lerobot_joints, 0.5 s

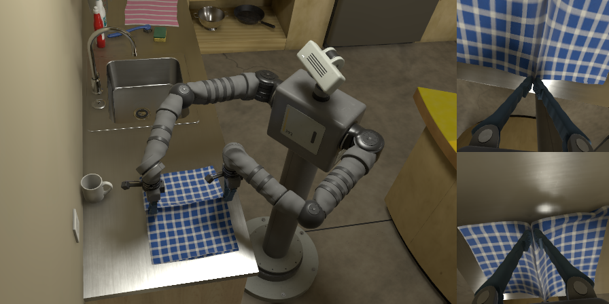R joints 100 30 -111 64 -104 96 36, 665 -258 56, 0 0 -100, -57 -82 0, 4. L joints 81 5 -80 99 -141 124 14, 423 -89 57, 0 0 -100, -57 -82 0, 2. Camera 1343 523 1567, -55 -38 -75, -64 76 8
{"right_j1.pos": 100.4, "right_j2.pos": 30.2, "right_j3.pos": -110.9, "right_j4.pos": 64.0, "right_j5.pos": -104.2, "right_j6.pos": 96.3, "right_j7.pos": 36.2, "right_grip.pos": 3, "left_j1.pos": 80.9, "left_j2.pos": 4.9, "left_j3.pos": -80.5, "left_j4.pos": 98.5, "left_j5.pos": -141.1, "left_j6.pos": 123.8, "left_j7.pos": 14.3, "left_grip.pos": 2}

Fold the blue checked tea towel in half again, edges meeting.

{"right_j1.pos": 102.7, "right_j2.pos": 30.2, "right_j3.pos": -111.1, "right_j4.pos": 64.5, "right_j5.pos": -104.0, "right_j6.pos": 98.7, "right_j7.pos": 35.3, "right_grip.pos": 4, "left_j1.pos": 83.4, "left_j2.pos": 4.9, "left_j3.pos": -79.4, "left_j4.pos": 99.0, "left_j5.pos": -139.3, "left_j6.pos": 125.5, "left_j7.pos": 14.1, "left_grip.pos": 4}
